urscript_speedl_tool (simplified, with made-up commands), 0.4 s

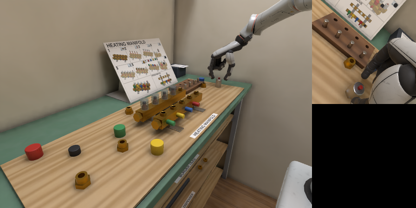R 349 251 930, 1 100 -1, -85 1 53, 29, tips 21 32 176, 21 102 178, 9 61 105, -14 57 94, -31 56 84. Base. Camera 321, -1 41 91, 100 2 0

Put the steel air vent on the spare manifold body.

speedl(in_tool([0.001, 0.000, 0.031, 0.00, 0.00, 0.00]), a=5)
rq_move(203)
set_thumb([0.000, 0.000, 0.000])
set_index([0.000, 0.000, 0.000])
set_middle([0.000, 0.000, 0.000])
set_ring([0.000, 0.000, 0.000])
set_little([0.000, 0.000, 0.000])
set_base([0.000, 0.000, 0.000])
